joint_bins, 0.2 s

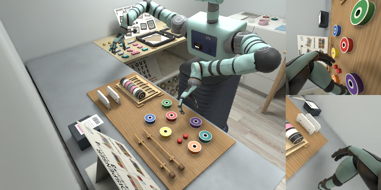R joints 74 107 -60 119 100 -63 58, 492 -383 182, 0 0 -100, 100 0 0, 68, tips 13 -1 105, 20 80 105, 6 79 105. L joints 103 67 -105 133 70 -105 107, 482 240 81, 16 57 -81, -97 24 -2, 68, tips 12 1 104, 20 -79 105, 5 -79 105. Torso joints 193. Base. Camera 1026 654 704, -44 -65 -62, -80 59 -6

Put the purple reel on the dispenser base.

128 128 128 128 128 128 128 214 128 128 128 128 128 128 128 128 128 123 128 117 132 120 110 131 213 128 128 128 128 128 128 128 128 128 128 128 128 128
